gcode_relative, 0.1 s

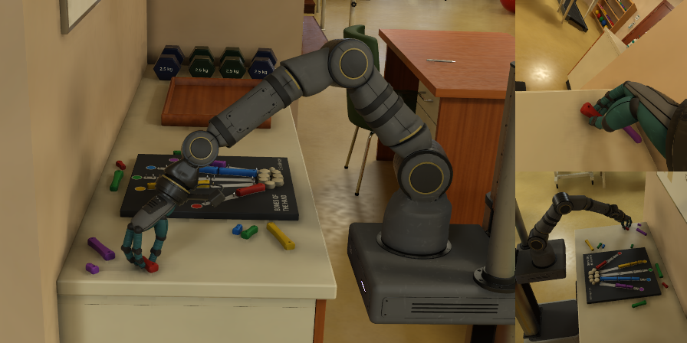R 580 168 14, 6 4 -100, 82 57 7, 10, tips 12 28 105, 18 50 106, 3 52 105. Base. Camera 466 1422 658, -6 -93 -35, -100 5 4

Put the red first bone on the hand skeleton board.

G91 G1 X-0.1 Y0.2 Z5.6 A0.0 B0.0 C0.0 S0.0
